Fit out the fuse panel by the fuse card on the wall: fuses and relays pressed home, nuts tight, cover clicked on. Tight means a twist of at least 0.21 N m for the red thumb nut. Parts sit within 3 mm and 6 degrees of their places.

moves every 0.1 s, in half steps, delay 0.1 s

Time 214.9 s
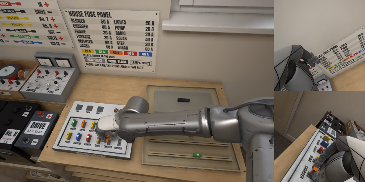C549 R465663322493600498401493513002t517542634i525560636m507561635r488547560e562574284 L439524359500600500497500400104t509510633i525388635m507387635r489387631e369520300

R499504496t499515495
R499504496t499515495
R499504496t499515495
R500506498t499515495
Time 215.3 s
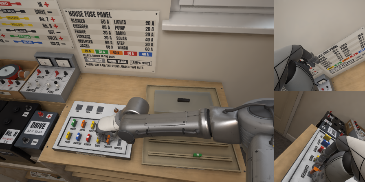C549 R465664321493600498401493513002t517542634i525560636m507561635r488547560e562574284 L439524359500600500497500400104t509510633i525388635m507387635r489387631e369520300

R500506498t499515495
R500506498t499515495
Rt499515495
R499498496t498515495
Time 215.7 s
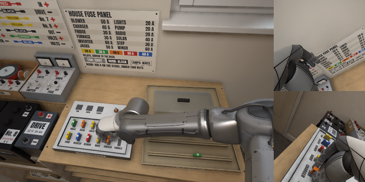C549 R465665321493600498401493513002t517542634i525560636m507561635r488547560e562575284 L439524359500600500497500400104t509510633i525388635m507387635r489387631e369520300

Rt498515495
Rt498516495
Rt498515495
Rt498515494
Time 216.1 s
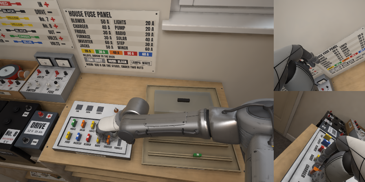C549 R465664321493600498401494513002t517542635i525560636m507561635r488547560e562575284 L439524359500600500497500400104t509510633i525388635m507387635r489387631e369520300

Rt498515494
Rt499521491i498488495m499492496
R499502496t500529486i497484493m499488494
R499504496t501530486
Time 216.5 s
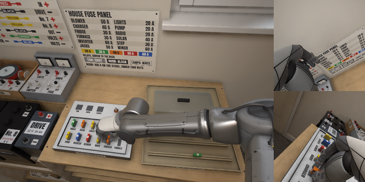C549 R465665321493600498401494513002t517542634i526560636m507561635r488547560e562575284 L439524359500600500497500400104t509510633i525388635m507387635r489387631e369520300

R499506496t500529486m499488494
R499506496t500529487
R499508496t500529487
R499510496t500529487
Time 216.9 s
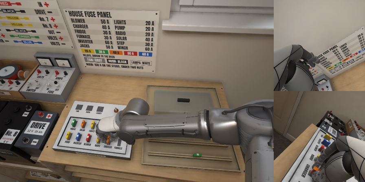C549 R465665321493600498401493513001t517543634i526560636m507560634r488547560e562575284 L439524359500600500497500400104t509510633i525388635m507387635r489387631e369520300

R499512496t500529486
R500514498t500529487
R500514498t500529487
R499514496t500529487
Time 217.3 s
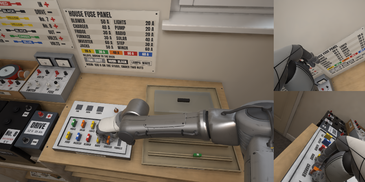C549 R465666321493600498401493513001t517543634i526560636m507560634r488547560e561576284 L439524359500600500497500400104t509510633i525388635m507387635r489387631e369520300

R499514496t500529487
R499514496t500529487
Rt500529487
Rt500529487
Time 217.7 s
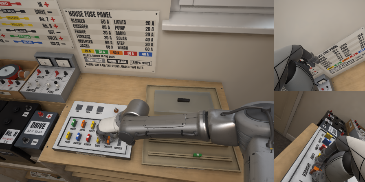C549 R465666321493600498401493513001t517543634i526560635m507560634r488547560e561576284 L439524359500600500497500400104t509510633i525388635m507387635r489387631e369520300

Rt500529487
Rt500529487
R499512496t503527488i497487494m499489495
R499508496t503524490i497488495m499490496
R499502496t502522491i497489496m500491496
R499498496t502521492i498489496
R499496496t502519492i498489496m500492496
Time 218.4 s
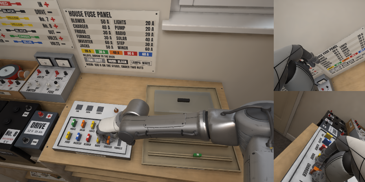C549 R465666321493600498401494513002t517543634i525560636m507561635r488547560e561576284 L439524359500600500497500400104t509510633i525388635m507387635r489387631e369520300

R499494496t502519493i498490496
Rt502519493
R497494497t502518493
Rt502518493
Rt502518494i499491497m499493497
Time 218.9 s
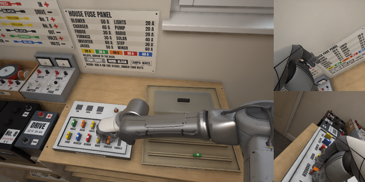C549 R465666321493600498401494513002t517542634i525560636m507560635r488547560e561576283 L439524359500600500497500400104t509510633i525388635m507387635r489387631e369520300

Rt502518494
Rt501511496i499495498m500496498
Rt500502499i499499499m500499499
Rt500500499i499500500m500499500
Rm500500499
R500492498t500501500i500501500m500501500
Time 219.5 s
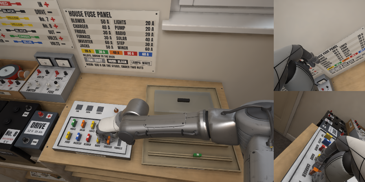C549 R464666321493600498401494513005t517540635i525561636m507561635r488547560e561576283 L439524359500600500497500400104t509510633i525388635m507387635r489387631e369520300

R500486498t500501500
R500480498t500498500i500504500m500504500
R499474496t499493499i500507499m500508500r500498503
R500468498t499492499i500506500m500507500r500499505
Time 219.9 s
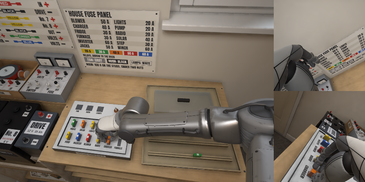C549 R465663321493600498401493513009t516538635i525564636m507564635r488547560e562574284 L439524359500600500497500400104t509510633i525388635m507387635r489387631e369520300

R500466498t499495500m500503501r500499506
R499470496t500499500r501499506
Rm500499500r501499505
R500494498r500498504
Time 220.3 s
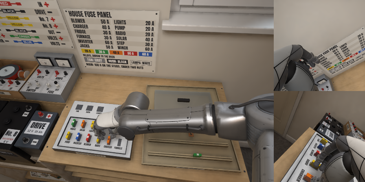C549 R465657322493600498401494513021t516532634i525569636m507569636r489545568e564571284 L439524359500600500497500400104t509510633i525388635m507387635r489387631e369520300

Rr500499503
hold
R501498496500502500500t500499500i500501500m500501500
R507496494500506498500
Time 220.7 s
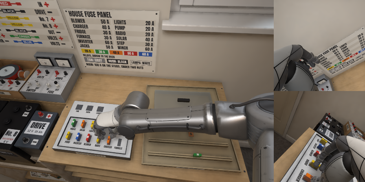C549 R465656322493600498401494513020t516532634i525569636m507568635r489544571e564570284 L439524359500600500497500400104t509510633i525388635m507387635r489387631e369520300

R516492492500510494500t500497500i500503500m500503500
R532488488503518489500m500503500
R544486487503524489500
R550490487504528493500t500498500i500501500m500502500
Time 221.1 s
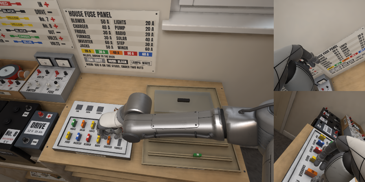C549 R470655320499600499403499523025t515530634i525572636m507571635r489544571e568571281 L439524359500600500497500400104t509510633i525388635m507387635r489387631e369520300

R555496488503530497500t500499500
R559500489502532500500
R563500488500534500500
R566500485500534500500
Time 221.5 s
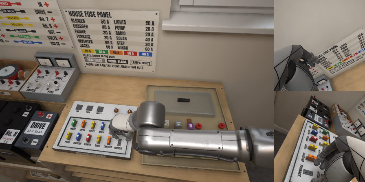C549 R482654319501600501411500545027t515529634i525572636m507573635r489544571e578575270 L439524359500600500497500400104t509510633i525388635m507387635r489387631e369520300

R566500483500536500500
R566500483502536500500
R564500484502536500500e533510442
R566500485500536500500
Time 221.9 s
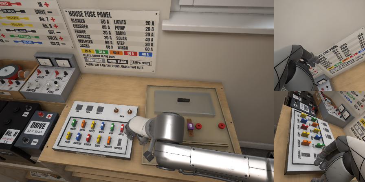C549 R497654316500600501425500567027t515529634i525572636m507573635r489544571e588579255 L439524359500600500497500400104t509510633i525388635m507387635r489387631e369520300

R567500487500536500500
R569502487500538498500
R570502484500538498500
R568500485500536500500
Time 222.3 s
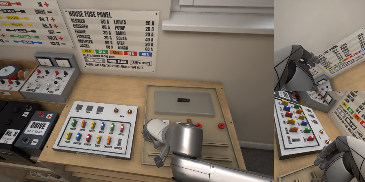C549 R511654313501600500447500585027t515529634i525572636m507573635r489544571e594580243 L440524359500600500497500400104t509510633i525388635m507387635r489387631e369520300

R568500485500534500500
R566502485500532498500
R564504486500532498500
R563502486500530498500e514488466
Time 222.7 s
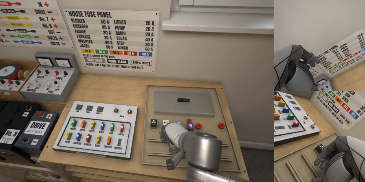C549 R526655311500600500469500595027t515529634i525572636m507573635r489544571e599579231 L440524359500600500497500400104t509510633i525388635m507387635r489387631e369520300

R560500485500530498500
R556500486501526498500
R552502487500524500500
R549500490500522500500
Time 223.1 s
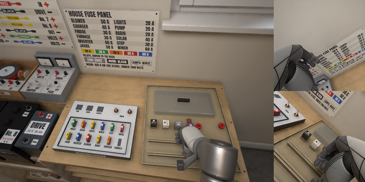C549 R539655308501600500489500599027t515529634i525572636m507573635r489544571e602576223 L440524359500600500497500400104t509510633i525388635m507387635r489387631e369520300

R547504488500520500500
R545512489500516498500
R543522489500514498500e503498487
R537534491501512498500
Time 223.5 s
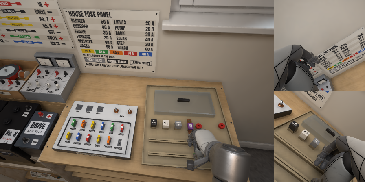C549 R550657306500600499503501600027t515529634i525572636m507573635r489544571e603574217 L439524359500600500497500400104t509510633i525388635m507387635r489387631e369520300

R529540491502508500500
R515536494500504500500
R504530499
R498524499
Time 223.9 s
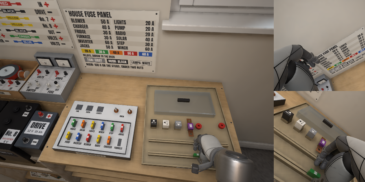C549 R555665305500600499508501600027t515529634i525572636m507573635r489544571e603577215 L440524359500600500497500400104t509510633i525388635m507387635r489387631e369520300

R498520499
R498512499
R498506499
hold
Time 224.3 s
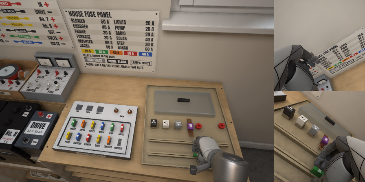C549 R555669306500600499508501600027t515529634i525572636m507573635r489544571e602581215 L439524359500600500497500400104t509510633i525388635m507387635r489387631e369520300

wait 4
R498496499
hold
hold
hold
R498496500t500502500i500496500m500497500
R497494503t501505500i500494500m500495500
Ri500494500
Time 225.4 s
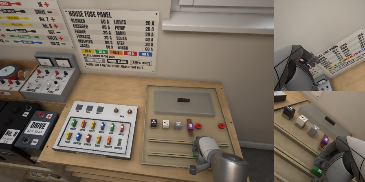C549 R555669306500600499508501600027t515529634i525572636m507572635r489544571e602581215 L440524359500600500497500400104t509510633i525388635m507387635r489387631e369520300

Rt501504500i500494499m500495500
Rt501503500i500494499m500495500
Rt500503500i500494500m500495500
Rt501503500m500495500
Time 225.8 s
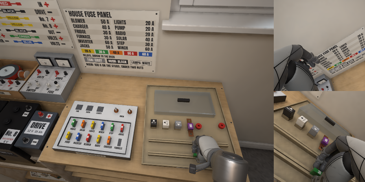C549 R555669306500600499508501600014t516534634i526564635m507566635r489544571e602581215 L439524359500600500497500400104t509510633i525388635m507387635r489387631e369520300

Rt501504500i500496500m500495500
Ri500494500m500495500
Rt501504500i500496500m500495500
Rt500501499i500498499m500499499
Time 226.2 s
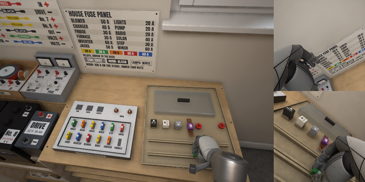C549 R555669306500600499508501600006t516538634i526559636m507560636r489544571e602581215 L440524359500600500497500400104t509510633i525388635m507387635r489387631e369520300

Rt501507498i499497498m499497498r500500499
Rt501513496i498494497m499495497r500500497
Rt502516495i498492497m499494497
Rt501515495m500494497r500500497
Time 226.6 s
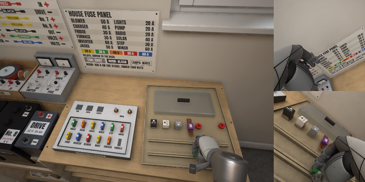C549 R555669306500600499508501600004t517539634i526558636m507559635r489544570e602581215 L440524359500600500497500400104t509510633i525388635m507387635r489387631e369520300

Rt501514495i498491497m500493497r500500497
Rt501514495r500500497
Rt501514495r500500497
Rt501514495i497491496r500501497
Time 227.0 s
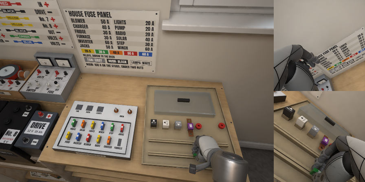C549 R555669306501600499508501600003t517540634i526558636m507559635r489544566e602581215 L440524359500600500497500400104t509510633i525388635m507387635r489387631e369520300

Rt501514495r500501497
R497494497t501514495r500501497
R497488497t501514495r500501497
R500480498t501514495
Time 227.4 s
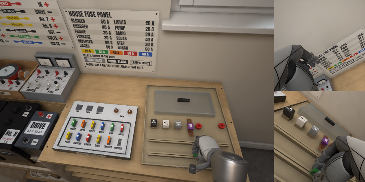C549 R555669306500600499508501600003t517540634i525558636m507559635r489545563e602581215 L440524359500600500497500400104t509510633i525388635m507387635r489387631e369520300

R496466499t501514496r500501499
R487450499500496500500t501514495r500501499
R470434503500486498500t501514495
R450428506500478498500t501514495e506456532
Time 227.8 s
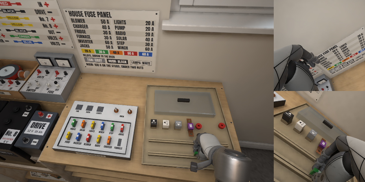C549 R554662306501600499507501600003t517539634i525558635m507558635r489546560e603577215 L440524359500600500497500400104t509510633i525388635m507387635r489387631e369520300

R442450508500474500500t501514495
R442478508500472500500t500514495
R442494506500470500500t500514495
R440494507500468500500t500514495
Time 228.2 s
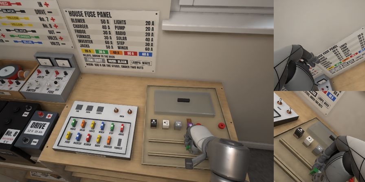C549 R543652308502600500489501599002t517540634i525558635m507558635r489546560e603571221 L439524359500600500497500400104t509510633i525388635m507387635r489387631e369520300

R436496508500466502500t500514495
R436496510500464502500t500514495
R439496511500464500500t500514495
R438496509500462500500t500514495
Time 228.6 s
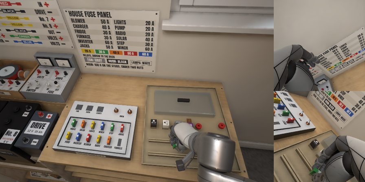C549 R530652310501600500465500594002t517540634i525558635m507558635r489546560e601574228 L440524359500600500497500400104t509510633i525388635m507387635r489387631e369520300

R436498510500462500500t500514495
R434498508500462502500t500514495e480494559
R434496508500462502500t500514495i499491497
R434496508500462500500t500514495
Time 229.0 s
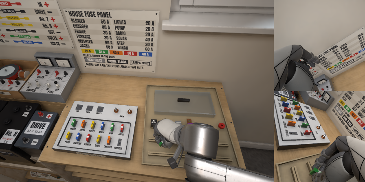C549 R517652313502600501441500580002t517540634i525558635m507558635r489546560e598574239 L440524359500600500497500400104t509510633i525388635m507387635r489387631e369520300

R438496509500462500500t500514495
R440496509498462500500t500514495
R440496509498464500500t500514495
R440496507500466500500t500514495i497492497
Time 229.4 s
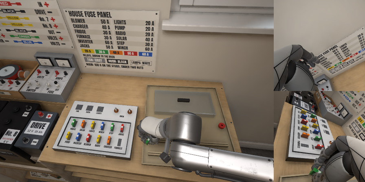C549 R504652315501600501420501560002t517539634i526558636m507559635r489546560e592571252 L439524359500600500497500400104t509510633i525388635m507387635r489387631e369520300

R440496507500468502500t500514495
R444496508500468500500t500514495
R446496507500470500500t500514496
R446498507500472500500t500514495
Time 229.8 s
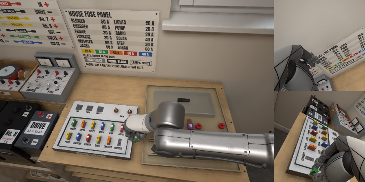C549 R492652317501600501408500539002t517540634i525558636m507559635r489546560e585568264 L440524359500600500497500400104t509510633i525388635m507387635r489387631e369520300

R446500507500474502500t500514495
R448506507501476504500t500514495
R454516505502480508500t499514495
R460526506502484510500t499514495e459506535
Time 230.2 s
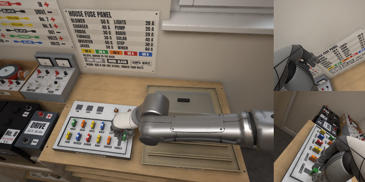C549 R481653319499600501402499520002t517540634i525558636m507558635r489546560e576565275 L439524359500600500497500400104t509510633i525388635m507387635r489387631e369520300

R476528504501490506500t499514495
R490522501500496502500t499514495
R497518497t499514495
R499514496t499514495
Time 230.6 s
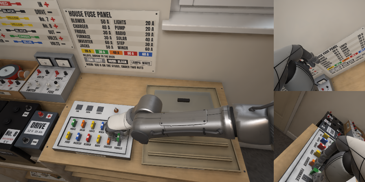C549 R475658320495600502401495512002t517540634i525558636m507558635r489546560e570567280 L439524359500600500497500400104t509510633i525388635m507387635r489387631e369520300

R499508496t499514495
R499504496t499514495
Rt499514495
Rt499514495
